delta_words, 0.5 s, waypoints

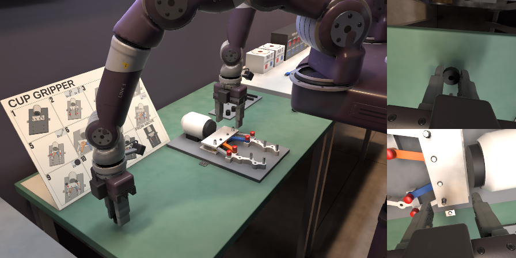R 103 494 982, -1 100 0, -80 -1 60, 63. L -183 530 587, 0 100 0, -72 0 70, 26. Base. Camera 571, -1 47 88, 100 2 0

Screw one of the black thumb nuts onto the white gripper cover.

R right 44 up 48 away 36 ccw 1 close 20 L right 53 up 21 away 68 ccw 11 close 26 B500500500
